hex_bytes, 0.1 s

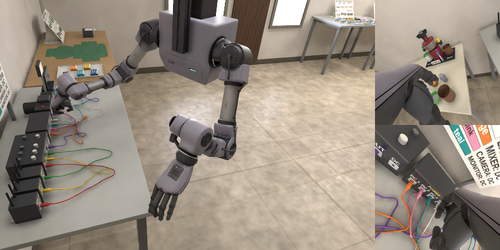R -610 783 1187, 17 91 38, -97 21 -8, 7, tips 15 31 109, 22 61 110, 5 44 74, -11 41 66, -27 38 60. L -21 635 514, 0 100 0, 63 0 78, 96, tips 15 12 123, 26 -106 124, 5 -106 125, -16 -106 122, -40 -102 103. Base. Camera 897, 4 57 82, 100 -6 0

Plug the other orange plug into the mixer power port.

7DD7EB80981E79D733EEC800800800800800800800800800800800800800800800800800800800800800000800800800800800800800800800800800800800800800800800800
